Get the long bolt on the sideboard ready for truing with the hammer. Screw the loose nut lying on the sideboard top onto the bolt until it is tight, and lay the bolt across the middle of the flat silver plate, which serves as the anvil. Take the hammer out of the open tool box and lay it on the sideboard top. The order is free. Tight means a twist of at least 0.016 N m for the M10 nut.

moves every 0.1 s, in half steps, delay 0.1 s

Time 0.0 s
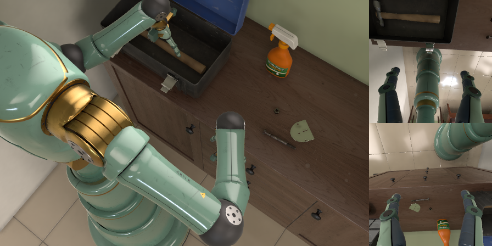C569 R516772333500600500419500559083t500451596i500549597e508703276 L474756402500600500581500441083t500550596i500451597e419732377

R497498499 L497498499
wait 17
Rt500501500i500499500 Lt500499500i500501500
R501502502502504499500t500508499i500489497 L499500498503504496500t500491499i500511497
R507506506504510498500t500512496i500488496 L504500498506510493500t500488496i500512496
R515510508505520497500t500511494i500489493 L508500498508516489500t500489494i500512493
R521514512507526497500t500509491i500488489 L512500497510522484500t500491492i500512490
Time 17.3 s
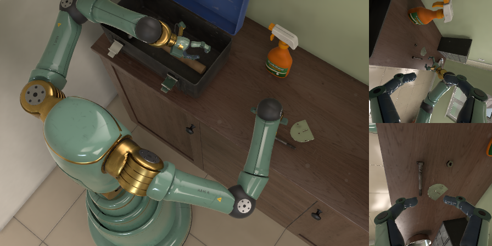C569 R553809364521597515537478590032t500478585i500521585e522787301 L501763397581558488557418491035t500523585i500477585e411752429

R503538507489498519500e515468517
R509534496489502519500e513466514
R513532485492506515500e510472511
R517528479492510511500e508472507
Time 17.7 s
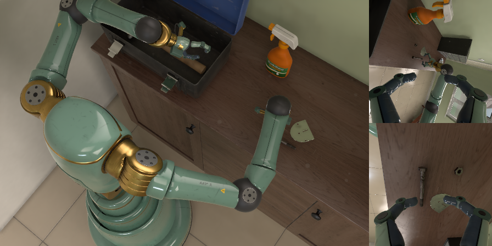C569 R555817365507599507538491592032t500478585i500521585e525780304 L501763397581558488557418491035t500523585i500477585e411752429

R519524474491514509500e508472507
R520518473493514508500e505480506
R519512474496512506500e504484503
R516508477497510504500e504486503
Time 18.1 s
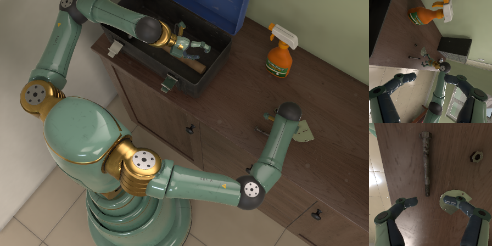C569 R559822360501600501547499588032t500478585i500521585e526774304 L501763397581558488557418491035t500523585i500477585e411752429

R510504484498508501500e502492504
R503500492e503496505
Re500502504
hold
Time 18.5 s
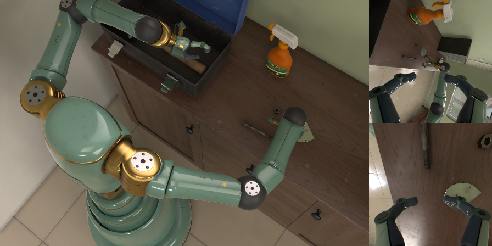C569 R562823357500600500552500586032t500478585i500521585e527772304 L501763397581558488557418491035t500523585i500477585e411752429

hold
hold
R488500503
R477502508
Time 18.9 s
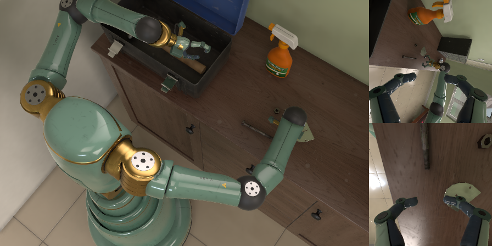C569 R561823357500600500551500586032t500478585i500521585e527772304 L501763397581558488557418491035t500523585i500477585e411752429

R463506515
R451510523
R447510527
R447510527
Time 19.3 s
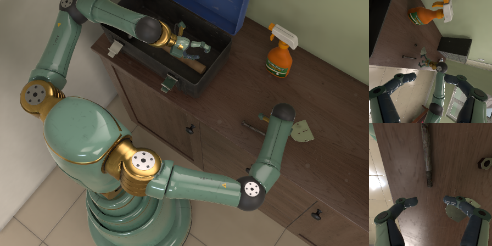C569 R553825361500600500551500586032t500478585i500521585e527773304 L501763397581558488557418491035t500523585i500477585e411752429

R458508520
R472504511
R485500505
hold
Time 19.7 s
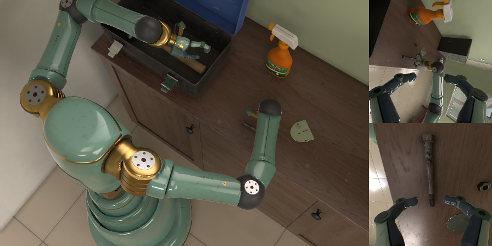C569 R546827365500600500551500586032t500478585i500521585e526775305 L501763397581558488557418491035t500523585i500477585e411751429

hold
R497498499
hold
R497502499
R497506499
R496510500
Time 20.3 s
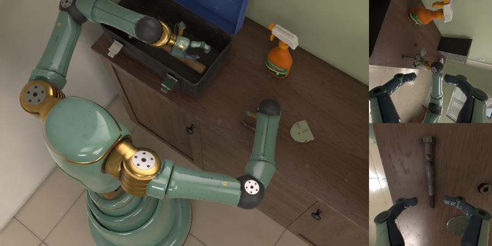C569 R545828365500600500551500586032t500478585i500521585e526775305 L501763397581558488557418491035t500523585i500477585e411751429

R496510500
R498508501500498500500
R498508501
R497508499
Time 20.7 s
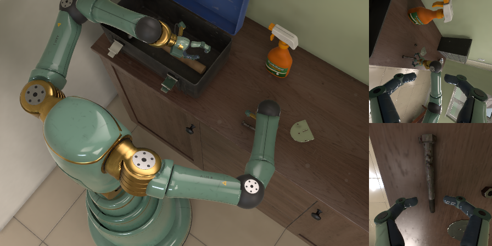C569 R545830365500600500551500586032t500478585i500521585e526776305 L501763397581558488557418491035t500523585i500477585e411751429

R497508499
R497508499
R497508499
R496508500
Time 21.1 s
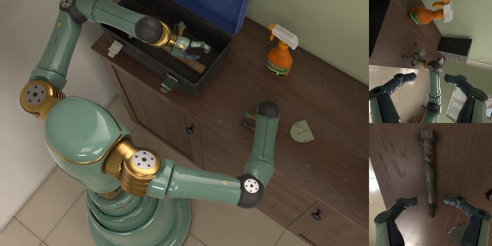C569 R545833365500600500551500586032t500478585i500521585e526776306 L501763397581558488557418491035t500523585i500477585e411751429

R496506500
R497504499
R497502499
R497502499
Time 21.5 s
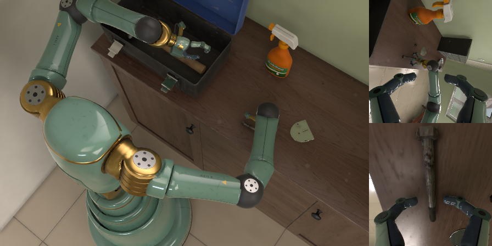C569 R545834365500600500551500586032t500478585i500521585e526777306 L501763397581558488557418491035t500523585i500477585e411751429

R497502499
R497502499
R497502499
R497502499
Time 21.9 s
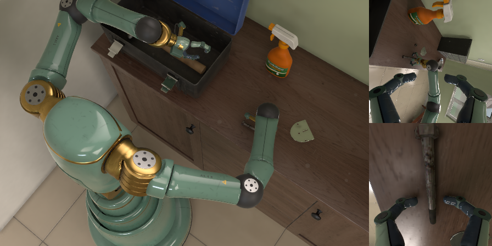C569 R545835365500600500551500586032t500478585i500521585e526778306 L501763397581558488557418491035t500523585i500477585e411751429

R497504499
R497506499t500500499i500497499
R497498499t500503499i500493498
Rt500505499i500489497
Rt500506499
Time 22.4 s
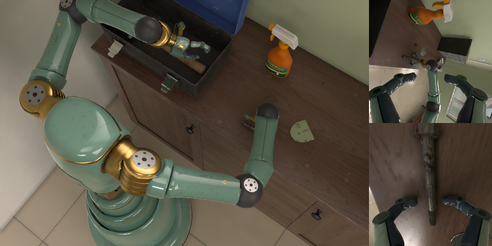C569 R545836365500600500551500586029t500479583i500519583e526778306 L501763397581558488557418491035t500523585i500477585e411752429

Rt500505499
Ri500499500
Rt500501500
Rt500493502i500510503
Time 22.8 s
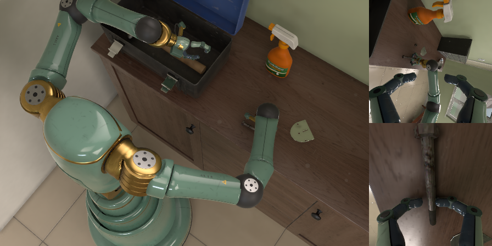C569 R545835365500600500551500586014t500486582i500511581e526778306 L501763397581558488557418491035t500523585i500477585e411751429

Ri500510503
hold
Rt500497501i500504501
hold
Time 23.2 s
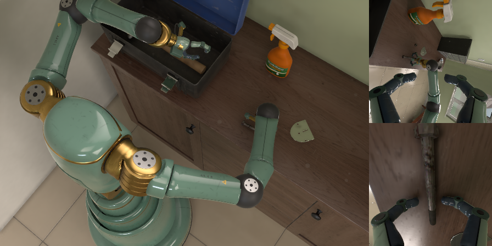C569 R545835365500600500551500586029t500480584i500519584e526778306 L501763397581558488557418491035t500523585i500477585e411751429

hold
R497496499
R497494499497500499500t500506500i500495500
Ri500495500
Ri500495500
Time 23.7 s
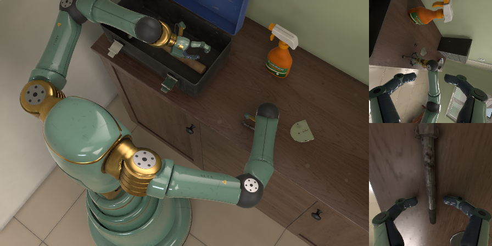C569 R545835365500600499551501586030t500479585i500520585e526778306 L501763397581558488557418491035t500523585i500477585e411751429

Ri500495500
Rt500501500i500495500
Rt500502500i500495500
Rt500503500i500495500
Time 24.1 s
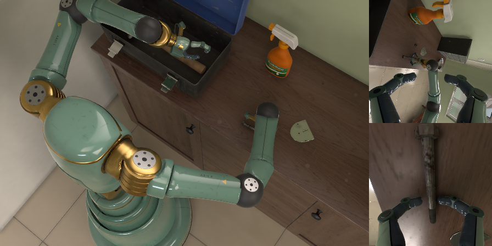C569 R545835365500600499551501586018t500485584i500514585e526778306 L501763397581558488557418491035t500523585i500477585e411751429

Rt500504500i500495500
Rt500504500i500495500
Rt500504500i500495500
Rt500504500i500495500
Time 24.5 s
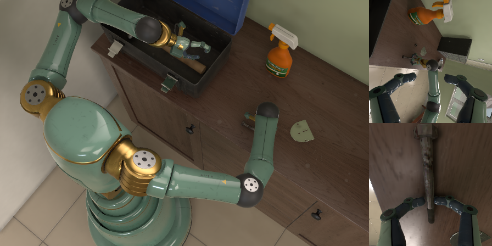C569 R545835365500600499551501586009t500489584i500508585e526778306 L501763397581558488557418491035t500523585i500477585e411751429

Rt500501499i500496498
Rt500506495i500488491
Rt500511490i500482483
Rt500513489i500481482
Rt500514490i500481484
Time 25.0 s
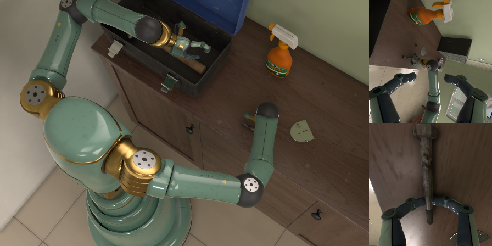C569 R545835365500600499551501586004t500491583i500505584e526778306 L501763397581558488557418491035t500523585i500477585e411751429

Rt500513492
Rt500512492
Ri500480483
hold
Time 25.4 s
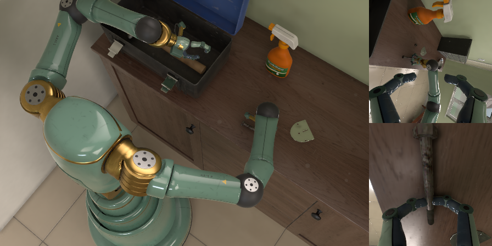C569 R545835365500600499551501586003t500492583i500506584e526778306 L501763397581558488557418491035t500523585i500477585e411751429

hold
R497490499
R497482499500502500500
R495470503499506503500 L504504498
R491460504498510505500 L510508498
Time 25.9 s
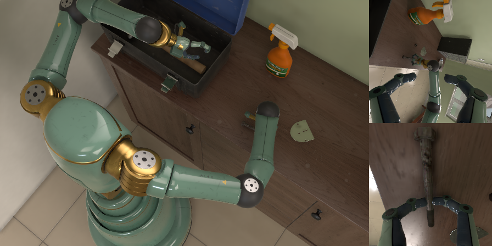C569 R545833365500600499552501586003t500492583i500506584e526777306 L501763397581558488557418491035t500523585i500477585e411751429

R488448508497516508500 L516512497
R485438509494524511500 L520514495
R482434513493528514500 L518514496
R480434514492532517500 L512510497499500498500
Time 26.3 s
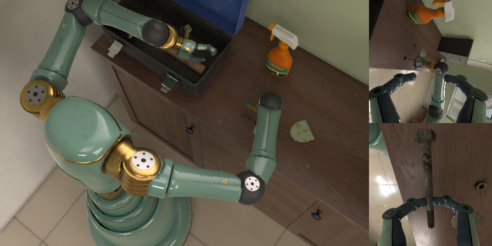C569 R543821367492600496563508577003t500492583i500506584e527774308 L506766396581558488557418491035t500523585i500477585e414753429

R476434516492534517500 L504504498
R473436517492532517500t500512492i500480481 L499502498
R470438521492532517500
R467442524492534517500
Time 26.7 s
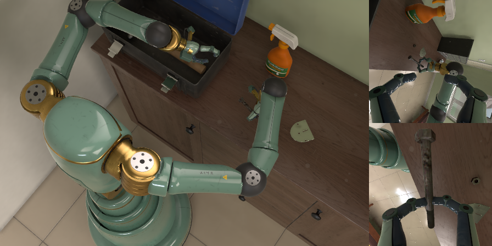C569 R538807371478597494578521559003t500492583i500506584e528772312 L507767396581557488556418492035t500523585i500477585e416754428

R462444527492534517500
R458444529492532517500e501482530
R459446530492532517500e501474530
R458446529492534517500e500476529
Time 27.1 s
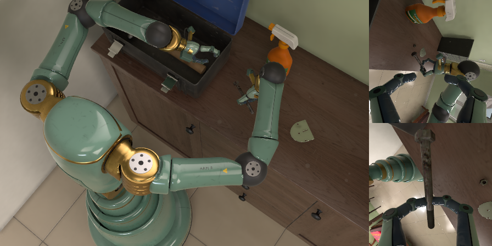C569 R530795377464593496587535536003t500492583i500505584e528769318 L507767396581557488556418492035t500523585i500477585e416754428

R456446529492534517500e499480525
R456446529492532517500
R458446529492532517500
R458448529492532515500
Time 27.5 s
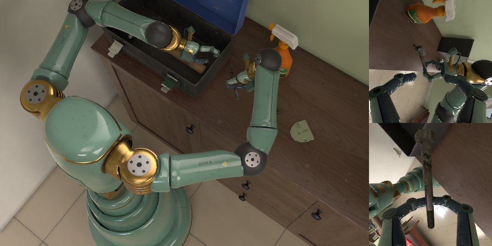C569 R521784384452588501587547512003t500492583i500505584e528764323 L507767396581557488556418492035t500523585i500477585e416754428

R462454527493530514500
R468460522495524513500
R476470514495518509500
R484480508498512505500
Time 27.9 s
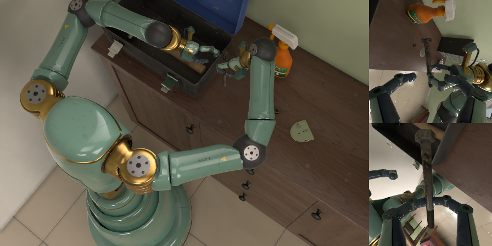C569 R514775389444583507582556492003t500492583i500505584e527761327 L507767396581557488556418492035t500523585i500477585e416754428

R491490504
hold
hold
hold
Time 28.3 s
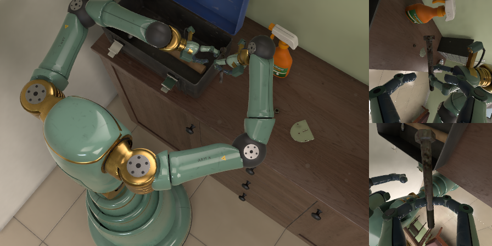C569 R512773390443582509581558488003t500492583i500505584e527761328 L507767396581557488556418492035t500523585i500477585e416754428

hold
hold
hold
R497500499
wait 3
L503502496496498502500
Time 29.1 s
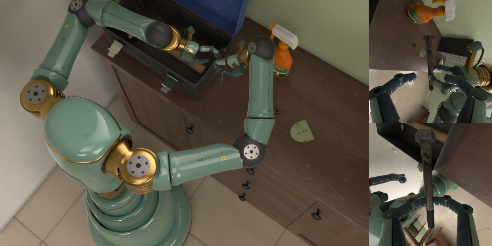C569 R512773390443582509581558488003t500492583i500505584e527761328 L507767396581557488556418492035t500523585i500477585e416754428

L511508495492494502500
L519514493489492501500
L523516493489492501500
Rt500512493i500480480 L521516492492496502500
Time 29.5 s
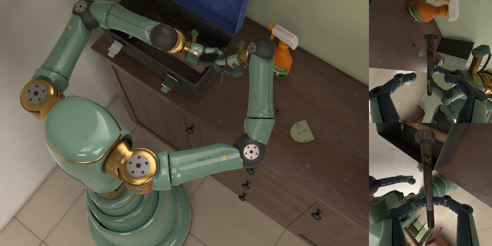C569 R512773390443582509581557488003t500492583i500505584e527761328 L511770395581557488558418499035t500523585i500477585e419755427

L517514494496498502500
L512508497
L505504497
L499502498499500498500
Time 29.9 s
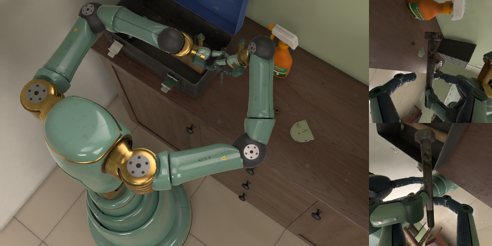C569 R512773390443582509581558488003t500492584i500505584e527761328 L515772394581558488558419502035t500523585i500477585e423757425

L497500499
hold
Lt500497500i500505500
hold
Lt500497500i500505500
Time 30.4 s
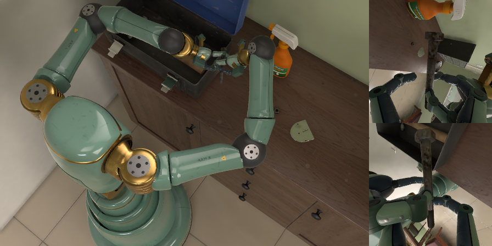C569 R512773390443582509581557488003t500492584i500505584e527761328 L515773394581557488558419503034t500522585i500478585e423758425

Lt500497500i500505500
Li500505500
Lt500497500i500505500
Lt500497500i500505500
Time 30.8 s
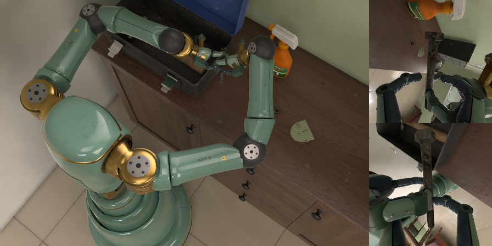C569 R512773390443582509581558488003t500492584i500505584e527761328 L515773394581557488558419503022t500518585i500485585e423758425

Lt500497500i500505500
Lt500496500i500505500
Lt500496500i500505500
Lt500496500i500505500
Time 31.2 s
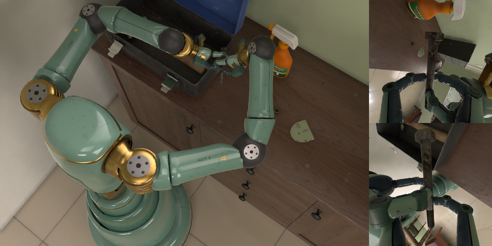C569 R512773390443582509581558488003t500492584i500505584e527761328 L515773394581557488558419503013t500514585i500491585e423758425

Lt500496500i500505500
Lt500496500i500500499
Lt500499499i500501499
Lt500495496i500511493
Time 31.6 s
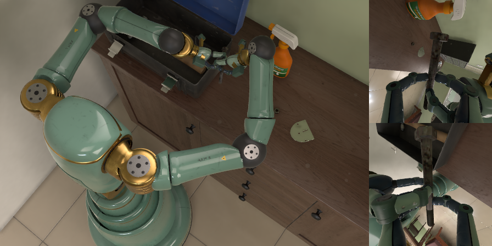C569 R512773390443582509581558488003t500492584i500505584e527761328 L515773394581557488558419503007t500510585i500492585e423758425

Lt500490491i500519484
Lt500486488i500522478
Lt500487489i500521480
Lt500487490i500522480
